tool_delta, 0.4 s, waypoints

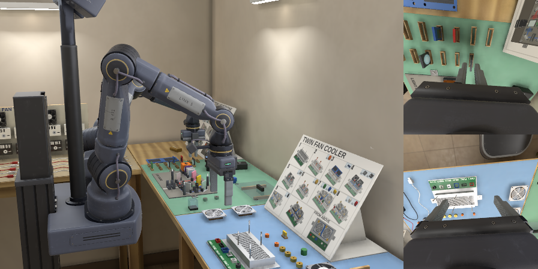R 53 444 1226, 0 100 0, -31 0 95, 110. L -45 546 2070, 0 100 0, 95 0 30, 18. Base. Camera 605, 0 21 98, 100 0 0

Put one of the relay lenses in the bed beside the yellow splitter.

R500500500 L499501526499500500500 B500500500
